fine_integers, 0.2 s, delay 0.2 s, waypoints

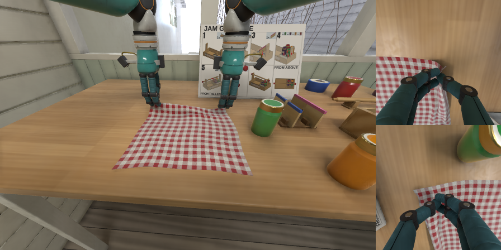R 567 -75 49, 0 0 -100, -100 1 0, 0, tips 0 -3 145, 12 2 146, -12 1 147. L 567 147 50, 0 0 -100, 100 0 0, 0, tips 0 6 147, 12 -5 147, -12 -5 147. Base. Head 5 35. Camera 196 8 221, 82 7 -57, 9 -100 0
56695,-7517,4903,22117,-22268,-33,0,0,-312,14532,1152,169,14607,-1151,122,14696,56721,14681,5008,-22193,-22226,7,0,0,587,14656,1152,-503,14736,-1151,-528,14725,0,0,0,865,6108

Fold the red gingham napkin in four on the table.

56669,-7497,4784,22219,-22222,-77,0,0,-178,14381,1152,143,14512,-1151,261,14551,56691,14665,4846,-22265,-22105,35,94,0,-534,14129,1152,298,14379,-1151,275,14360,28,28,0,798,6088
